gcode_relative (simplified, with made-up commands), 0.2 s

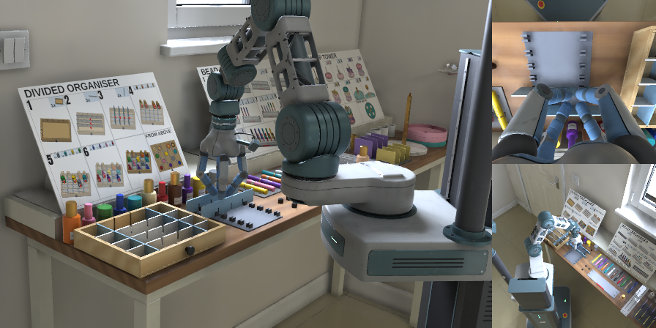R 365 -288 68, 0 0 -100, 100 -2 0, 17, tips 0 -18 157, 18 0 158, 0 18 157, -19 0 158. Base. Camera 512 1222 589, -13 -95 -29, -99 12 5

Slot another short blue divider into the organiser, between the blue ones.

G91 G1 X-5.3 Y-6.0 Z-7.6 A0.0 B0.0 C0.0 S16.6
